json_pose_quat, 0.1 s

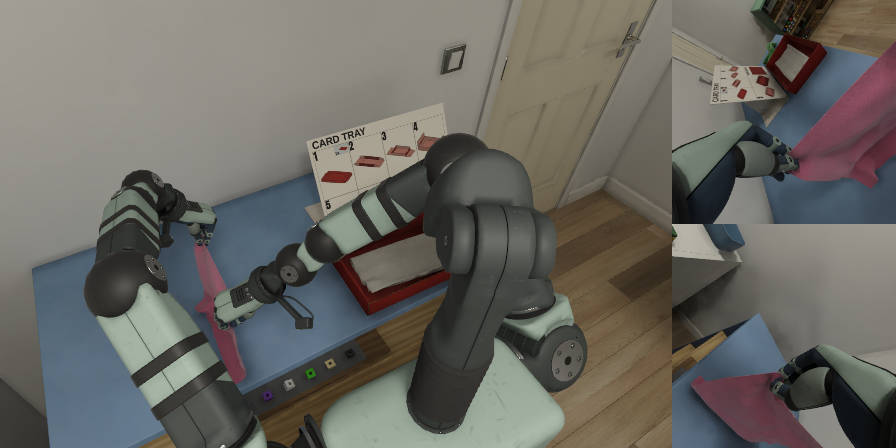R 403 169 197, 31 11 -94, 7 99 14, 0, tips 15 38 102, 17 47 105, 4 39 104, -11 39 102. L 619 168 210, 12 15 -98, -14 98 14, 0, tips 14 -38 105, 19 -45 106, 3 -39 105, -11 -38 103. Base. Camera -88 207 911, 63 -32 -71, -45 -89 0
{"right": {"position": [0.403, 0.169, 0.197], "rotation": [0.157, 0.046, 0.984, 0.064], "gripper": 0.000, "thumb": [0.015, 0.038, 0.102], "index": [0.017, 0.047, 0.105], "middle": [0.004, 0.039, 0.104], "ring": [-0.011, 0.039, 0.102]}, "left": {"position": [0.619, 0.168, 0.210], "rotation": [0.065, -0.067, 0.993, 0.073], "gripper": 0.000, "thumb": [0.014, -0.038, 0.105], "index": [0.019, -0.045, 0.106], "middle": [0.003, -0.039, 0.105], "ring": [-0.011, -0.038, 0.103]}, "base": [0.000, 0.000, 0.000]}

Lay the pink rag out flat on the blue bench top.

{"right": {"position": [0.402, 0.156, 0.181], "rotation": [0.157, 0.039, 0.984, 0.081], "thumb": [0.014, 0.050, 0.096], "index": [0.017, 0.038, 0.101], "middle": [0.004, 0.036, 0.102]}, "left": {"position": [0.620, 0.155, 0.194], "rotation": [0.065, -0.068, 0.993, 0.073], "thumb": [0.016, -0.061, 0.095], "index": [0.016, -0.029, 0.099], "middle": [0.004, -0.035, 0.102]}}
